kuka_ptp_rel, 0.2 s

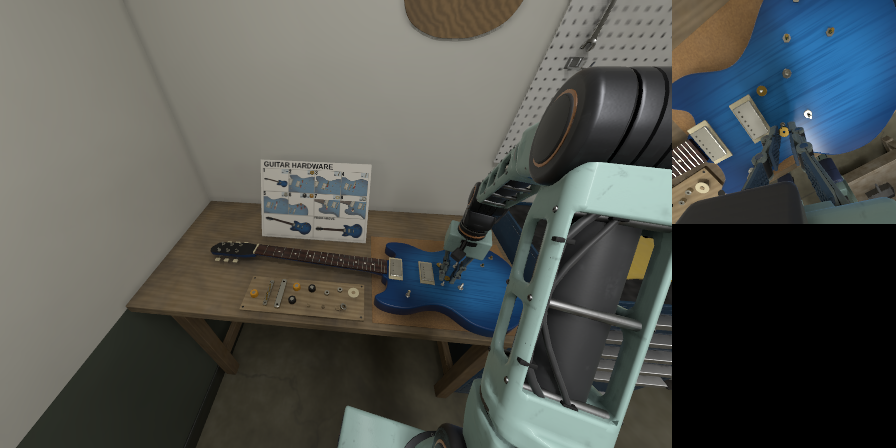R joints 2 30 -6 108 4 42 -1, 498 -58 98, 0 0 -100, -16 -99 0, 16. Torso joints 424. Base. Head 15 42. Camera 1 156 687, 72 19 -67, 26 -97 0

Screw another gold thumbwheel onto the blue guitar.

PTP_REL {A1 0.08, A2 0.70, A3 0.09, A4 0.16, A5 0.11, A6 -0.84, A7 -0.09}
GRIP(10.3)
